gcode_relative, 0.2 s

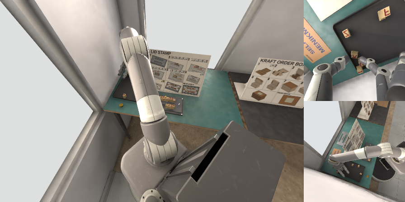R 682 -301 64, -1 0 -100, -10 100 0, 28, tips 0 -27 176, 30 125 157, 0 25 178, -30 124 157. Base. Head -42 54. Camera -6 107 679, 43 -40 -81, -68 -74 0

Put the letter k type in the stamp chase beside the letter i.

G91 G1 X-0.3 Y-0.5 Z-11.2 A0.0 B0.0 C0.0 S28.0
